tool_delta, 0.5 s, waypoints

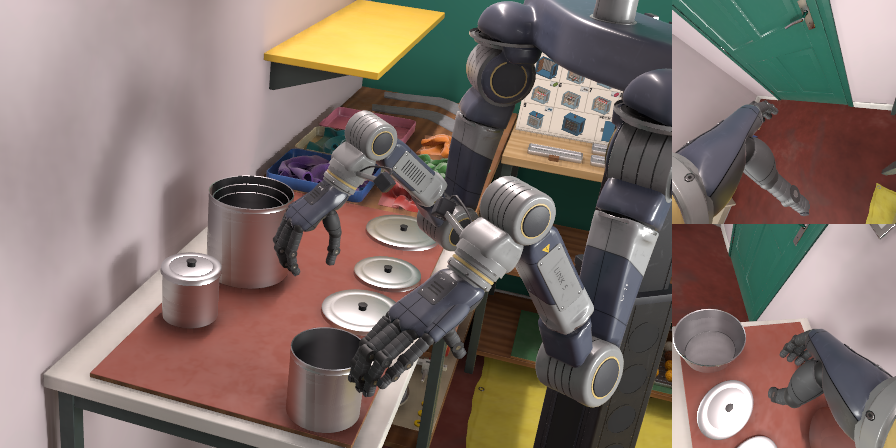R 24 690 1326, 8 100 4, -89 9 -44, 52, tips 15 13 125, 21 80 125, 4 80 125, -12 81 122, -27 83 109. L 147 609 906, 0 100 0, 86 0 50, 96, tips 15 29 113, 21 -123 113, 4 -123 114, -13 -124 111, -29 -119 91. Base. Camera 910, 4 42 91, 100 -9 0

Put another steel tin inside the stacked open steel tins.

R640516558502497473501t500500500i500500500m500500500r500500500l500500500 L500500500t499500500i500500500m500500500r500500500l500499499 B500500500
